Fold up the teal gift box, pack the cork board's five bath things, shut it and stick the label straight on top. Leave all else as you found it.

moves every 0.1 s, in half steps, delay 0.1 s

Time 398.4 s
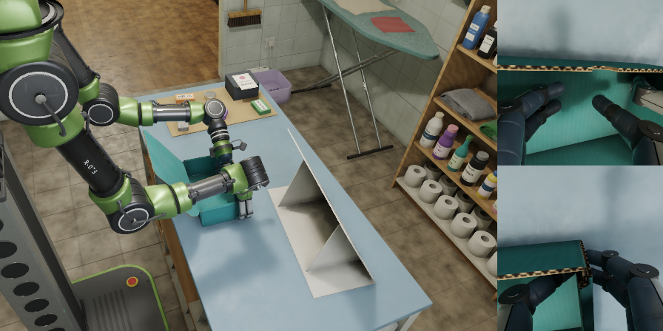C543 R507748461502600493535492407007t500488643i512512645m488512644e438679405 L494741488513594469533466412028t500521645i512477647m488475648e398678499

R497502497t500505498i500495499m500496499 L462404474505496491500t500498501i500503500m500504500
Ri500494498m500495499 L458416454506496493500t500496500i500505500m500504500
Rt500505498 L457432433506496493500t500498502i500504501m500503501
L459448417506498493500t500496500i500505500m500505500
Rt500505498 L469468405505498491500t500495500i500505500m500505500
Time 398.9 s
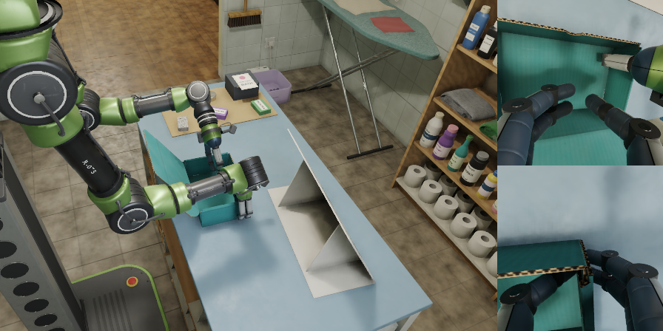C543 R507748460502600493535492407006t500489643i512512645m488512645e438679404 L486722482519595473533468411010t500514645i512487647m488486647e385681495

L483488397505498491500t500494500i500506500m500505500
L495508394505496491500t500495500i500505500m500505500
L504522395505496491500t500495500i500505500m500505500
L508540405504498494500t500498499i500502499
L513552418502498495500t500487493i500511495m500510495
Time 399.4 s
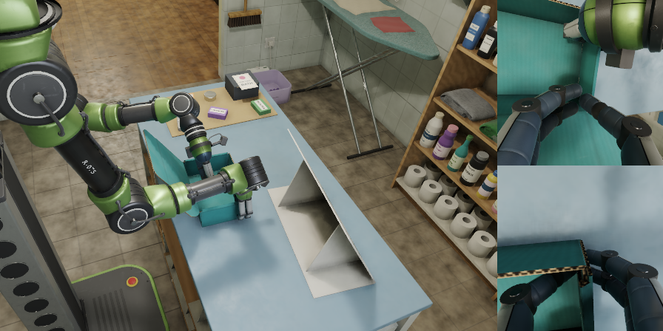C543 R507748460502600493535492407006t500489643i512512645m488512645e438679405 L483719462525594478534471411000t500507646i512494647m488492647e377682492

L510542444t500477486i500519490m500518490
L506526472501500497500t500471480i500524486m500523486
Rt500504499i500493498m500492497 Lt500475482m500521488
Ri500492497 L500504500t500478485m500519489
Li500519489
